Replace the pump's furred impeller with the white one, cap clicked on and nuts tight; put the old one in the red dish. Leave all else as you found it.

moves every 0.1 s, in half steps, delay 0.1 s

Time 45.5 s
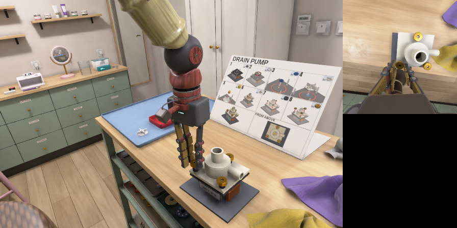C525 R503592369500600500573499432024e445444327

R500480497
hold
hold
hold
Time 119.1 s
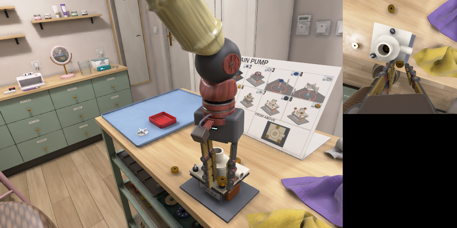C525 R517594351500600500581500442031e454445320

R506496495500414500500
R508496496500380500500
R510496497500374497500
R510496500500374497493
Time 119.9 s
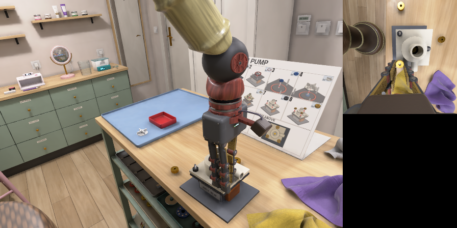C525 R520594351499600500566500575022e456446321

R500498503500448500500
R497498498500522500500
R495498494501586498500
R491496491501620498500
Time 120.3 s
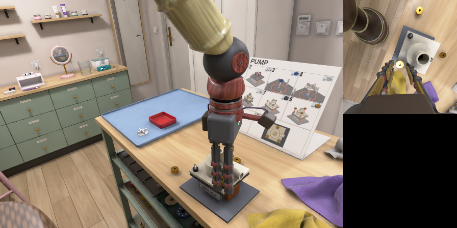C525 R520594352500600500553500585037e456447321

R489496492502628501500
R487496494502628501500
R488498496502628501500
R488498499500626500500
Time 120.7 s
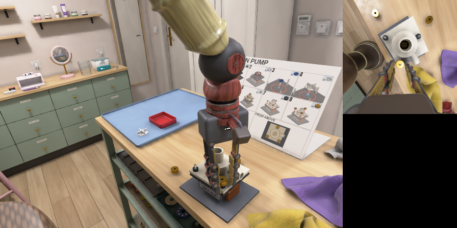C525 R518593350500600500599500512032e455446320

R489496502500620500486
R492496501502592501500
R494496501502552501500
R500498497500480500500
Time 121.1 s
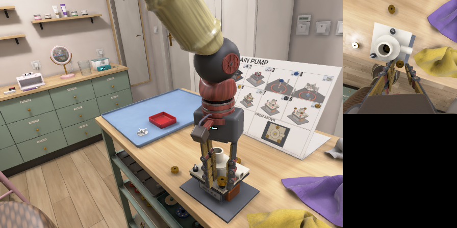C525 R517593351500600500584500446032e453445320

R505498496498416499500
R508498496498380499500
R510496497500372500500
R510496500500372500500
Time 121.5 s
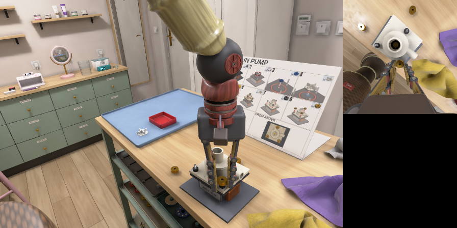C525 R518594350500600500600500496024e454446320

R508496503498374499492
R507496505500374497500
R505496506500378497514
R503496507500406497509
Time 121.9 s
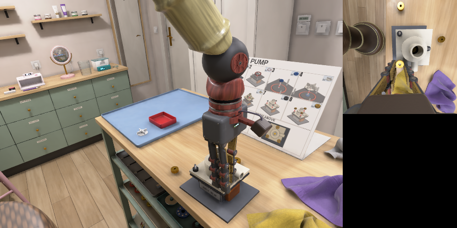C525 R520594351499600500567500575023e455446321

R500496503500448497500
R497496498500522500500
R493498493502586501500
R491498491503620500500
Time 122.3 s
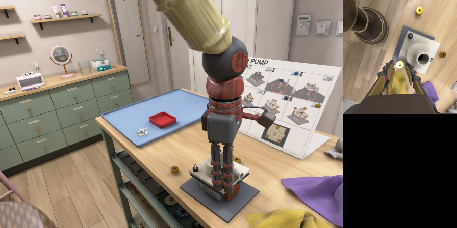C525 R520593352500600500554501584033e456447321

R491498491501626498500
R489496495500626500500
R487498498502628501500
R487496501502628501500
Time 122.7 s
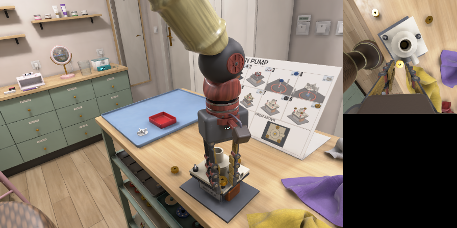C525 R518593351500600500599500513032e454446320

R488496499502622501486
R492496501502592501500
R494498501500550500500
R501498498500478500500
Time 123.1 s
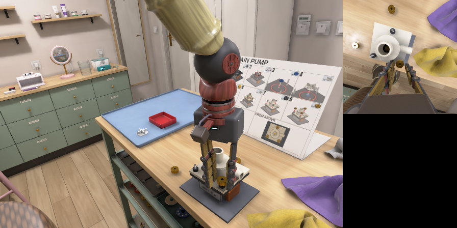C525 R517593351500600500582500442032e453445320

R506498495500416500500
R509496494500382500500
R510496497498374499500
R510496500498372499500
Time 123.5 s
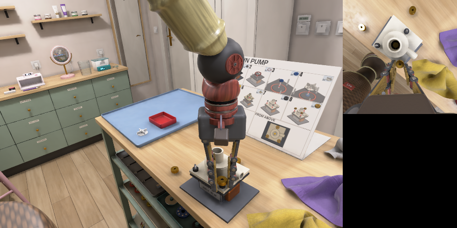C525 R518593351500600501600501495023e454446320

R509496501498372499492
R507496505500372497500
R505496506500378497514
R504496505500408497509
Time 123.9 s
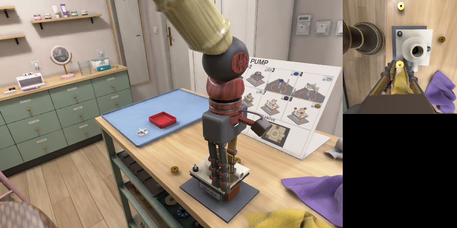C525 R520593351499600500574501567023e455447321

R500496503501450498500
R497496498501522498500
R493498493500584500500
R491498491502620501500
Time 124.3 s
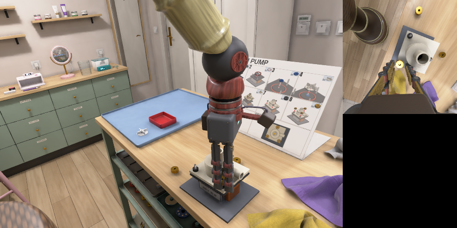C525 R520593352500600500554500584032e455447321

R491498491502628501500
R490496493502628501500
R486496495500626500500
R486496500500626500500
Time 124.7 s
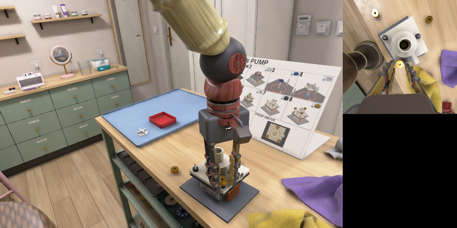C525 R519593350500600500599500512032e455446320

R486498502500622500486
R492498501502594501500
R497498500502552501500
R502496497500478500500
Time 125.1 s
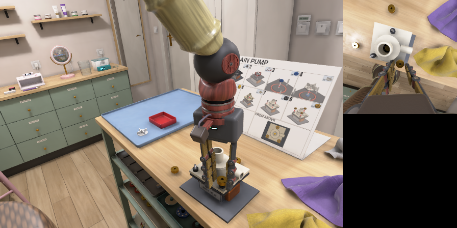C525 R516593351500600500582500442031e453446320

R505496496498414499500
R508496496498380499500
R510496497500374500500
R510496500498372499493
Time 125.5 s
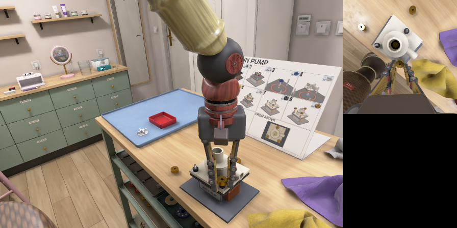C525 R518593350500600500600500495023e454446320

R508496503500372497504
R507496505500372497500
R505496506501378498515
R501496506500406497509
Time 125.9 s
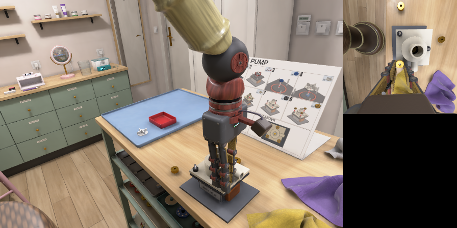C525 R520593351499600500566500575024e455447320

R500498503500442497500
R499498502500472500500
hold
hold
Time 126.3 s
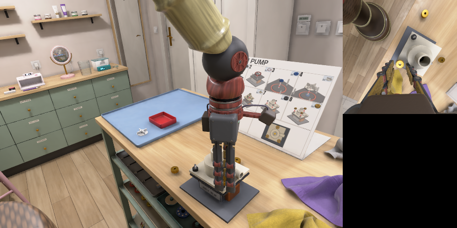C525 R520593352500600500534500594035e455447321

hold
hold
hold
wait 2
R496496495500550500500
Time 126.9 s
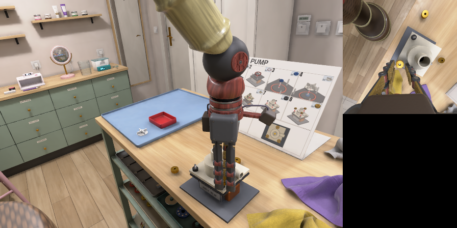C525 R520593352500600500534500594032e456447321

R494496491500600500500
R491496489500626500500
R489498492500626500500
R489498495503626500500
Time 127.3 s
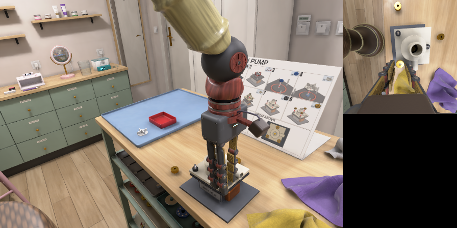C525 R519593351500600500584500554032e455447320

R490496498503626500500
R488496499502628501500
R489496502500622503486
R490498503499592502500
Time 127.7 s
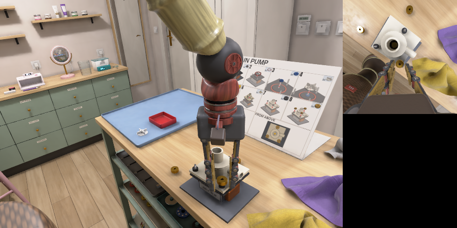C525 R517593350500600500595500468032e453446320

R494496501500550500500
R500498497500478500500
R506496495500416500500
R509498494500382500500
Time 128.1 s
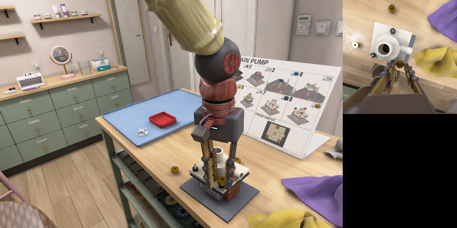C525 R517593351500600500589500454024e453446320

R510496497498374499500
R510496500500372497500
R508496503500372497492
R507496505500372497500
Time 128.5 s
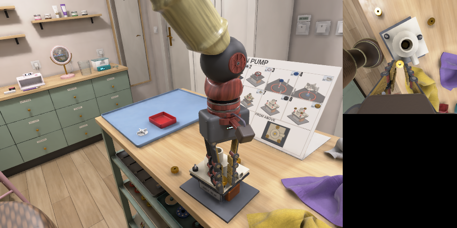C525 R519593350499600500596501529023e454446320

R505496506500378497515
R503498507500406500509
R500498503500450500500
R497498498501522498500
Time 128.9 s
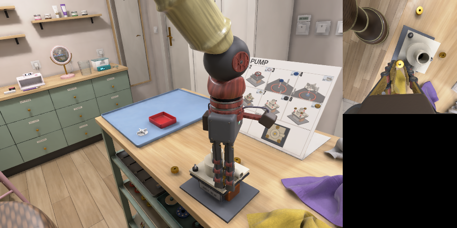C525 R521593352499600500541501591023e455447321

R493496493501586498500
R490496490500620500500
R490496493502626501500
R489498495502626501500
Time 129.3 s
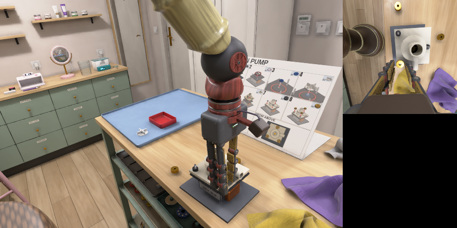C525 R519593351500600500584500554032e455447320

R490496498500628500500
R488496499500628500500
R487496501500622500486
R489498502502592501500
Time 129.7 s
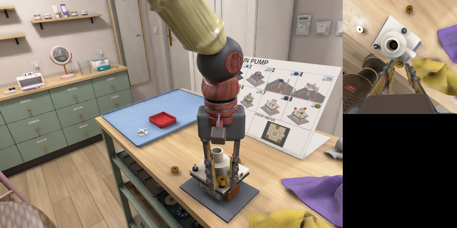C525 R517593351500600500595500468032e453446320

R494498501502550501500
R501498498500480500500
R506498495498416499500
R508498496498380499500
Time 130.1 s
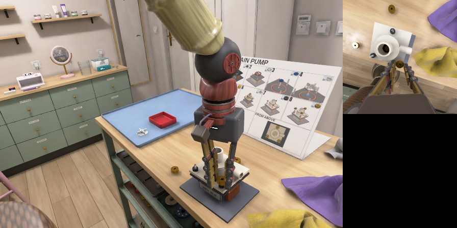C525 R517593351500600500589500454024e453446320

R510498497500372500500
R510498500498372499492
R509498501498372499500
R507498505500372497500
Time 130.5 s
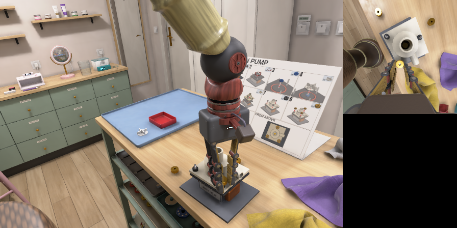C525 R519593351499600500592501539023e454446320

R505498506500378497515
R504498505500408497509
R500498503501450498500
R497498498501522498500
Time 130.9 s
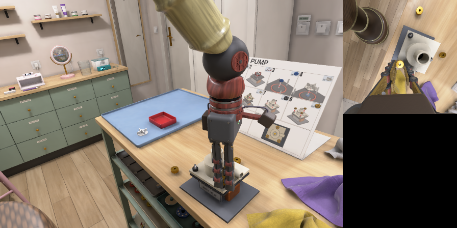C525 R520593352500600500542500591023e455447321

R493496493500584500500
R491496491500620500500
R491496491503628500500
R489496495503628500500
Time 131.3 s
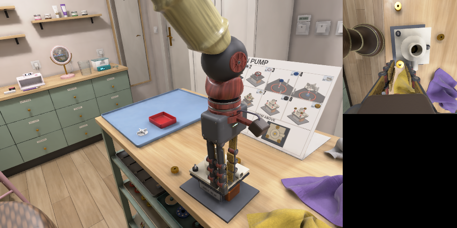C525 R519593351500600500584500554032e455447320

R488496496502626501500
R488498499500626503500
R487498501499622502486
R492498501500594500500
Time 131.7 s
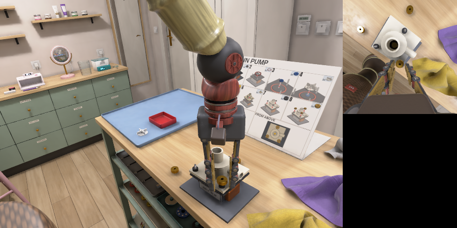C525 R517593351500600500595500469032e453446320

R494496501500550500500
R500496497500478500500
R505496496500416500500
R508498496500382500500
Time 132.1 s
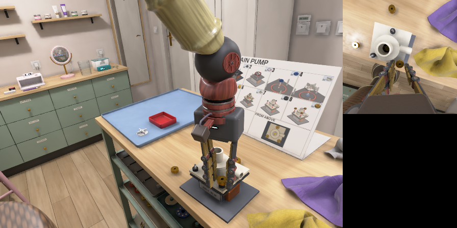C525 R517593351500600500589500454027e453446320

R510498497500374500500
R510498500498372499500
R509498501500372497492
R507498505500372497500
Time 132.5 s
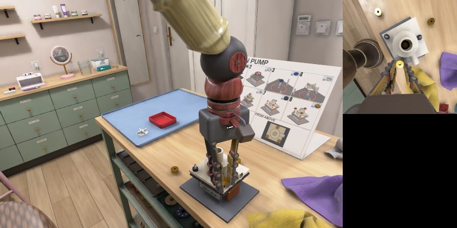C525 R519593351499600500592501539023e454446320

R505498506500378497515
R504498505500406497509
R500498503501448498500
R497498498501522498500
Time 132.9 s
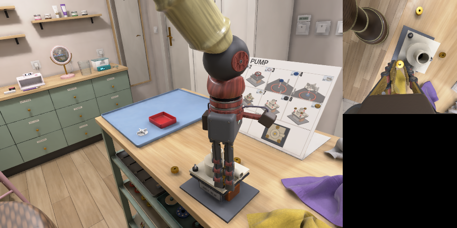C525 R520593352500600500541500591023e455447321

R493498493500586500500
R491496491500620500500
R490496493501626498500
R489496495501628498500
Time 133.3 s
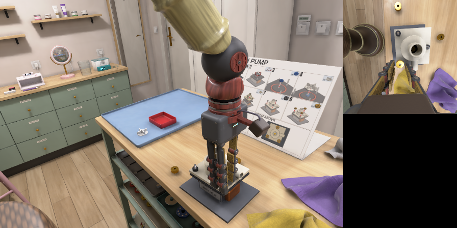C525 R519593351500600500584500554032e455447320

R488498496502628501500
R488498499502628501500
R487498501502620501486
R492496501500592500500
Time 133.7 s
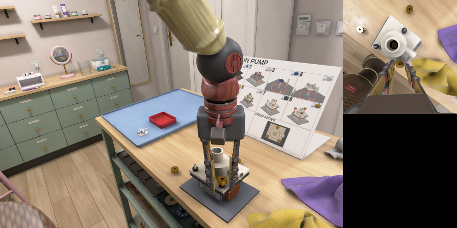C525 R517593351500600500595500468032e453446320

R494496501500552500500
R501498498500480500500
R505498496500414500500
R508498496500380500500
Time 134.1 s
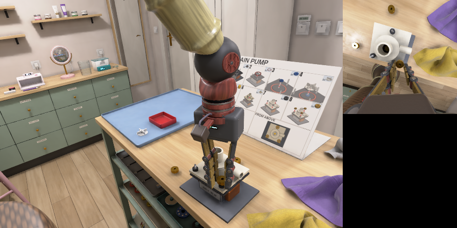C525 R517593351500600500588500453023e453446320

R510498497500372500500
R508498499498372499493
R509498501498372499504
R507498505500374497500
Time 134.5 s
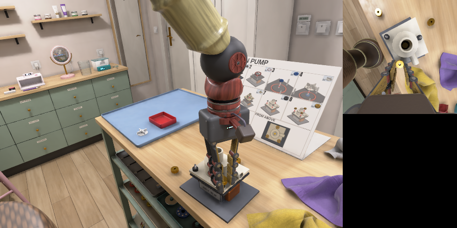C525 R519593351499600500596500529022e454446320

R505498506500378497515
R502498504500406497510
R500498503500440497500
R500496500501472498500
